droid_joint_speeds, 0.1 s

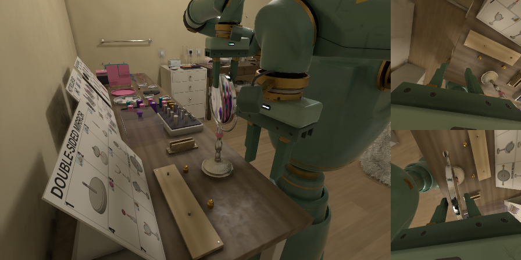R joints 119 26 -86 112 -108 117 -34, 393 -67 315, 0 0 -100, 99 -13 0, 40. L joints 116 46 -98 103 138 -111 -79, 492 223 254, 0 0 -100, 16 -99 0, 45. Torso joints 288. Camera 721 429 459, -39 -80 -45, -90 43 2

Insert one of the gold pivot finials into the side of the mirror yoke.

[0.08, -0.01, 0.01, -0.07, 0.05, 0.06, -0.08, 0.64, 0.00, -0.05, -0.07, 0.01, -0.07, 0.12, 0.33, 0.59, 0.000]
